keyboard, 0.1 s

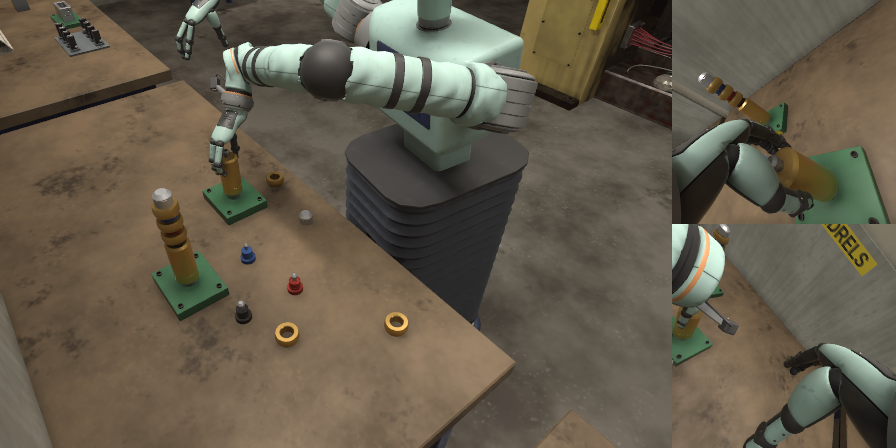R -291 437 1047, 0 100 0, -75 0 -66, 81, tips 13 -10 103, 18 89 104, 3 89 105. L -229 593 830, 0 100 0, 33 0 95, 50, tips 13 -8 105, 21 -70 106, 5 -70 105. Base. Camera 705, 0 68 73, 100 0 0

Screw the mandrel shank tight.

L> x18 index 0 -1 0 middle 0 -2 0
